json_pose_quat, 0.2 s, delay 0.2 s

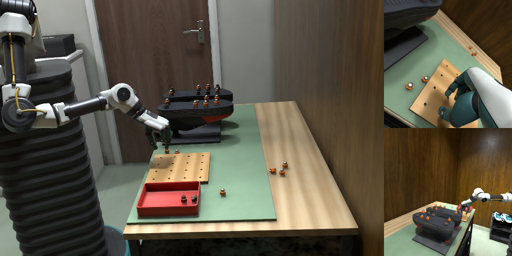R 369 -391 877, 0 -1 -100, 93 -38 1, 12, tips 15 28 124, 15 66 125, 6 43 74, -10 41 66, -21 40 59. Base. Camera 77 -1585 1439, 30 87 -38, 93 -36 -9
{"arm": {"position": [0.369, -0.391, 0.877], "rotation": [0.004, 0.829, 0.559, -0.001], "gripper": 0.012, "thumb": [0.015, 0.028, 0.124], "index": [0.015, 0.066, 0.125], "middle": [0.006, 0.043, 0.074], "ring": [-0.010, 0.041, 0.066], "little": [-0.021, 0.040, 0.059]}, "base": [0.000, 0.000, 0.000]}

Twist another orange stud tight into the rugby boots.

{"arm": {"position": [0.371, -0.366, 0.876], "rotation": [0.000, 0.804, 0.595, 0.000], "middle": [0.006, 0.044, 0.074], "little": [-0.021, 0.039, 0.060]}}
